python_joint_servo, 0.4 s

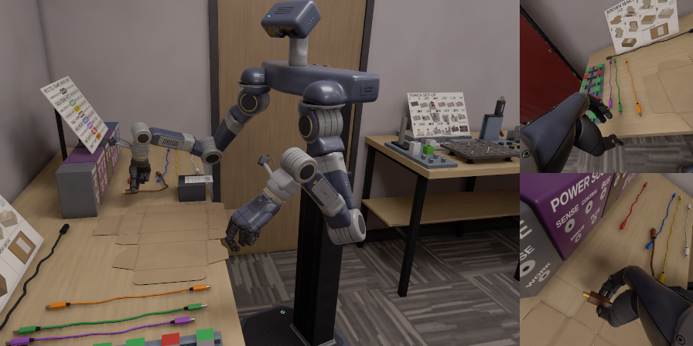R joints 48 44 -50 80 17 -105 108, 522 -367 73, 24 34 -91, -21 -90 -39, 16, tips 15 29 124, 24 59 125, 6 60 125, -11 43 56, -22 42 51. L joints 90 29 -55 123 49 -99 3, 380 332 176, 1 -21 -98, -100 -9 0, 29, tips 15 -25 124, 24 -69 126, 6 -69 125, -10 -40 66, -22 -39 59. Torso joints 650. Base. Camera 739 1084 667, -44 -83 -35, -89 46 2
right.servo_j([0.834, 0.760, -0.873, 1.400, 0.301, -1.832, 1.888])
right.gripper.move(0.016)
right.move_thumb(0.015, 0.029, 0.124)
right.move_index(0.024, 0.059, 0.125)
right.move_middle(0.006, 0.060, 0.125)
right.move_ring(-0.011, 0.043, 0.056)
right.move_little(-0.022, 0.042, 0.051)
left.servo_j([1.576, 0.501, -0.963, 2.149, 0.847, -1.723, 0.052])
left.gripper.move(0.029)
left.move_thumb(0.015, -0.025, 0.124)
left.move_index(0.024, -0.069, 0.126)
left.move_middle(0.006, -0.069, 0.125)
left.move_ring(-0.010, -0.040, 0.066)
left.move_little(-0.022, -0.039, 0.059)
torso.move(0.650)
base.move(0.000, 0.000, 0.000)

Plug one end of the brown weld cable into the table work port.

right.servo_j([0.756, 0.767, -0.829, 1.315, 0.311, -1.808, 1.999])
right.gripper.move(0.000)
right.move_thumb(0.017, 0.044, 0.120)
right.move_index(0.022, 0.051, 0.123)
right.move_middle(0.005, 0.053, 0.122)
left.servo_j([1.578, 0.500, -0.963, 2.148, 0.848, -1.723, 0.050])
left.move_little(-0.022, -0.040, 0.059)
